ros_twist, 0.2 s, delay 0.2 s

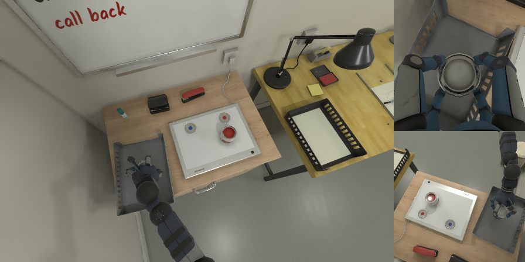R 440 164 119, 50 17 -85, -33 -87 -37, 71, tips 0 -44 145, 43 1 146, 1 43 146, -44 1 146. Camera 253 -18 901, 34 -11 -93, -32 -95 0

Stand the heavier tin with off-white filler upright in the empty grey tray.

twist: {linear: {x: 0.007, y: 0.029, z: -0.107}, angular: {x: -0.02, y: 0.00, z: 0.07}}
gripper: {position: 0.056}
thumb: {thumb_x: 0.000, thumb_y: 0.000, thumb_z: 0.000}
index: {index_x: 0.000, index_y: 0.000, index_z: 0.000}
middle: {middle_x: 0.000, middle_y: 0.000, middle_z: 0.000}
ring: {ring_x: 0.000, ring_y: 0.000, ring_z: 0.000}
